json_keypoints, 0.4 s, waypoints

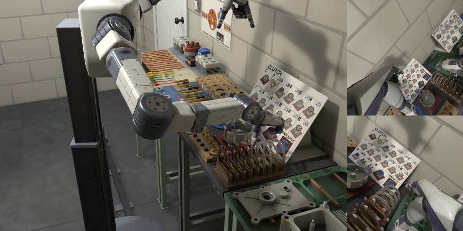R 583 -240 1047, 12 20 -97, 83 52 21, 96, tips 15 -12 123, 23 106 124, 6 106 125, -10 40 66, -21 39 60. L 483 -57 1393, 0 0 -100, -100 0 0, 72, tips 15 12 123, 16 -105 124, 6 -44 74, -10 -40 66, -22 -39 60. Base. Camera 291 -1412 1746, -2 89 -46, 100 1 -2
{"right": {"points": [569.1, -264.1, 1163.3, 535.2, -269.8, 1034.5, 631.5, -209.8, 1058.7], "thumb": [15.1, -12.3, 123.0], "index": [23.2, 105.6, 124.3], "middle": [5.9, 106.2, 125.3], "ring": [-10.2, 39.8, 65.9], "little": [-21.1, 38.7, 60.1]}, "left": {"points": [482.5, -57.4, 1513.0, 436.6, -57.6, 1393.0, 528.5, -57.4, 1393.0], "thumb": [15.1, 12.3, 123.0], "index": [15.6, -105.5, 123.8], "middle": [6.4, -43.7, 74.3], "ring": [-10.0, -39.8, 66.1], "little": [-21.5, -39.0, 60.2]}, "base": [0.0, 0.0, 0.000]}

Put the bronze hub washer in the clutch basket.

{"right": {"points": [576.4, -277.6, 1147.7, 506.5, -254.5, 1036.6, 615.7, -215.3, 1036.6], "thumb": [14.9, -11.9, 123.1], "index": [23.3, 105.6, 124.3], "ring": [-10.3, 39.9, 65.8], "little": [-20.7, 38.7, 60.0]}, "left": {"points": [482.6, -57.4, 1512.9, 436.7, -57.6, 1392.9, 528.5, -57.4, 1392.9], "thumb": [15.0, 12.0, 123.1], "index": [15.5, -105.6, 124.0], "middle": [6.7, -43.3, 73.9], "ring": [-10.0, -39.8, 66.3], "little": [-21.3, -39.1, 60.1]}}
